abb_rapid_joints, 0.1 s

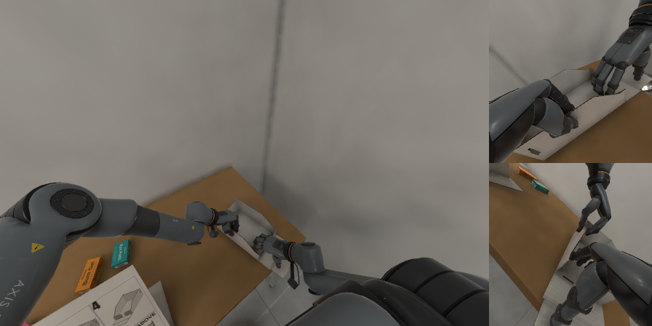R joints -26 59 -38 113 -19 -13 54, 343 -230 30, 14 8 -99, 87 47 16, 96, tips 17 -13 122, 29 107 123, 6 107 124, -18 107 121. L joints 91 13 -132 82 71 9 48, 470 -134 77, -24 -10 -97, -36 93 -1, 0, tips 17 -38 123, 24 -52 125, 6 -50 123, -13 -48 121. Torso joints 844. Base. Camera 126 -34 759, 70 -31 -64, -41 -91 0
T_ROB_R: MoveAbsJ [-26.3,59.2,-38.0,113.5,-18.7,-13.0,53.9], vmax, fine, tool0;
T_ROB_R: g_MoveTo 96.0;
T_ROB_R: Set_thumb [16.6,-13.1,121.6];
T_ROB_R: Set_index [29.2,106.8,123.0];
T_ROB_R: Set_middle [5.6,107.3,124.2];
T_ROB_R: Set_ring [-18.0,107.0,120.8];
T_ROB_L: MoveAbsJ [90.9,13.1,-132.0,82.4,70.7,9.5,48.5], vmax, fine, tool0;
T_ROB_L: g_MoveTo 0.0;
T_ROB_L: Set_thumb [16.8,-38.4,123.4];
T_ROB_L: Set_index [23.9,-51.9,124.6];
T_ROB_L: Set_middle [5.6,-50.2,123.4];
T_ROB_L: Set_ring [-12.6,-47.7,120.8];
Set_torso [844.0];
Set_base [0.0,0.0,0.0];

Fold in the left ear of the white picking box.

T_ROB_R: MoveAbsJ [-34.3,60.0,-32.1,114.3,-20.6,-8.2,53.4], vmax, fine, tool0;
T_ROB_R: Set_index [28.8,107.4,123.0];
T_ROB_R: Set_middle [5.6,107.4,124.2];
T_ROB_R: Set_ring [-17.8,107.5,120.5];
T_ROB_L: MoveAbsJ [90.2,12.0,-133.1,81.0,70.8,10.0,49.1], vmax, fine, tool0;
T_ROB_L: Set_thumb [22.9,-79.4,99.3];
T_ROB_L: Set_index [22.0,-26.9,111.0];
T_ROB_L: Set_middle [5.6,-40.0,117.9];
T_ROB_L: Set_ring [-11.9,-42.3,117.9];
